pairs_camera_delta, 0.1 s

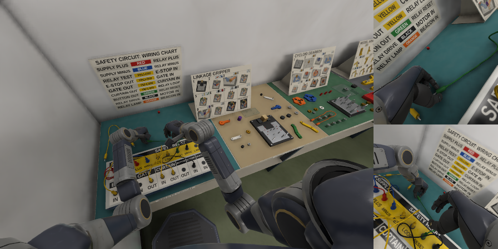R -77 66 644, -24 59 77, -56 -73 39, 24, tips 15 27 124, 23 66 125, 6 66 126, -10 40 66, -22 39 59. L -236 94 811, 13 62 77, -5 78 -62, 5, tips 15 -31 125, 16 -58 126, 6 -44 74, -10 -40 66, -21 -39 60. Base. Head -11 52. Camera 708, 0 -62 -78

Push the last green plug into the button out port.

R: position x=-11 y=-9 z=-6 rotation rx=-3.0 ry=+0.0 rz=+7.6 thumb thumb_x=+0 thumb_y=+0 thumb_z=+0 index index_x=+1 index_y=+0 index_z=+0 middle middle_x=+0 middle_y=+0 middle_z=+0 ring ring_x=+0 ring_y=+0 ring_z=+0 little little_x=+0 little_y=+0 little_z=+0 | L: position x=+0 y=+4 z=+4 rotation rx=+0.1 ry=+0.1 rz=+0.1 grip=-5 thumb thumb_x=+0 thumb_y=-6 thumb_z=-1 index index_x=+1 index_y=+5 index_z=+0 middle middle_x=+0 middle_y=+0 middle_z=+0 ring ring_x=+0 ring_y=+0 ring_z=+0 little little_x=+0 little_y=+0 little_z=+0 | base forward=+0 left=+0 turn_left=+0.0 | head pan=+0.1 tilt=+0.0
